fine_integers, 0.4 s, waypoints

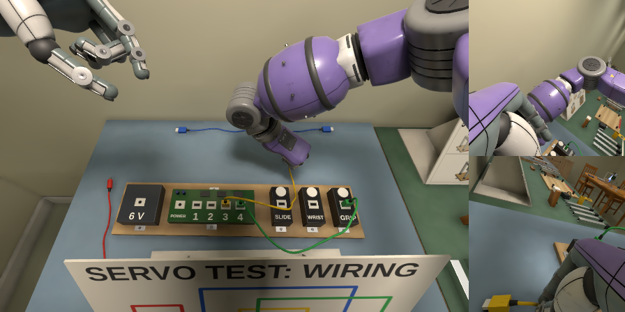R 422 -147 856, 15 -14 -98, -49 -87 4, 0, tips 15 39 125, 16 53 126, 6 45 63, -10 43 56. L 315 113 1199, -53 -63 -57, -77 64 0, 11, tips 15 -28 125, 16 -65 126, 6 -44 74, -10 -40 66. Base. Head 0 59. Camera 137 0 1340, 52 0 -86, 0 -100 0
42222,-14654,85609,29358,-7711,2824,0,1460,3872,12518,1639,5267,12594,633,4478,6268,-982,4349,5556,31549,11333,119887,9433,-20129,4904,1143,1475,-2804,12463,1556,-6529,12589,617,-4365,7399,-1016,-4042,6618,0,0,0,7,10280

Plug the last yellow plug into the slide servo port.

42422,-14654,84209,29379,-7701,2881,30,1585,5170,12134,1824,4156,12243,634,4479,6258,-980,4353,5551,31570,11249,119825,9430,-20123,4907,1028,1464,-2809,12466,1551,-6427,12504,607,-4373,7417,-1016,-4042,6627,-40,21,0,22,10135
